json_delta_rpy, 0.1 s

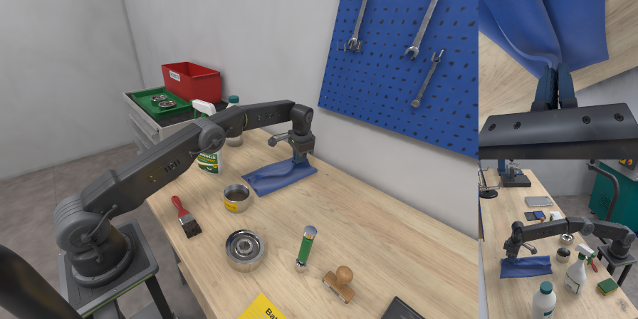R 659 -44 59, 18 1 -98, 40 91 8, 6. Camera 74 -430 505, 51 65 -56, 79 -61 0

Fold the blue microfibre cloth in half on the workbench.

{"arm": {"position": {"x": 4.3, "y": 7.4, "z": -6.4}, "rotation": {"roll": 0.3, "pitch": -0.9, "yaw": -1.6}, "grip": 0.08}}
